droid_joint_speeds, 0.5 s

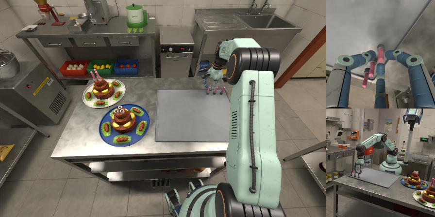R joints 30 46 62 5 65 -10, 538 -321 928, 0 0 -100, 93 -38 0, 22, tips 0 -19 147, 17 9 146, -17 10 147. Torso joints 255. Base. Head -20 52. Camera 45 184 1497, 59 -21 -78, -34 -94 0

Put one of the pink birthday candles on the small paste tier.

[0.00, 0.01, 0.00, 0.00, -0.01, 0.00, 0.91, 0.000, 0.010, 0.000, -0.009, -0.004, 0.002, 0.010, -0.006, 0.000, 0.000, 0.000, 0.000, 0.000, 0.00, 0.00]
